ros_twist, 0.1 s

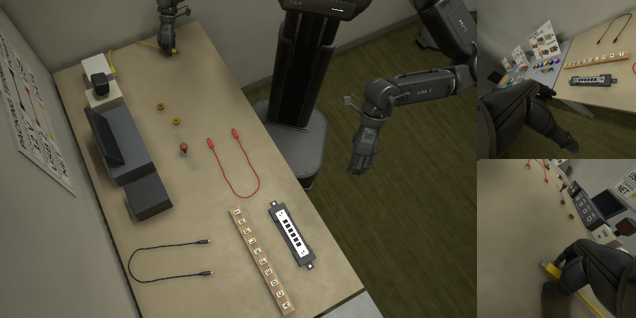R -2 -538 14, 0 0 -100, 100 7 0, 23, tips 13 14 105, 12 64 105, 5 36 63, -8 34 56, -18 33 50. L 444 189 254, 0 0 -100, -100 0 0, 81, tips 13 10 103, 18 -89 104, 3 -89 105, -11 -90 102, -24 -88 86. Base. Camera 959 -38 1198, -41 -9 -91, -23 97 1

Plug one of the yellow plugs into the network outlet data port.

right_twist: {linear: {x: 0.001, y: -0.001, z: 0.003}, angular: {x: 0.00, y: 0.00, z: 0.00}}
right_gripper: {position: 0.023}
right_thumb: {thumb_x: 0.000, thumb_y: 0.000, thumb_z: 0.000}
right_index: {index_x: 0.000, index_y: 0.000, index_z: 0.000}
right_middle: {middle_x: 0.000, middle_y: 0.000, middle_z: 0.000}
right_ring: {ring_x: 0.000, ring_y: 0.000, ring_z: 0.000}
right_little: {little_x: 0.000, little_y: 0.000, little_z: 0.000}
left_twist: {linear: {x: 0.000, y: 0.000, z: 0.000}, angular: {x: 0.00, y: 0.00, z: 0.00}}
left_gripper: {position: 0.081}
left_thumb: {thumb_x: 0.000, thumb_y: 0.000, thumb_z: 0.000}
left_index: {index_x: 0.000, index_y: 0.000, index_z: 0.000}
left_middle: {middle_x: 0.000, middle_y: 0.000, middle_z: 0.000}
left_ring: {ring_x: 0.000, ring_y: 0.000, ring_z: 0.000}
left_little: {little_x: 0.000, little_y: 0.000, little_z: 0.000}
cmd_vel: {linear: {x: 0.000, y: 0.000}, angular: {z: 0.00}}
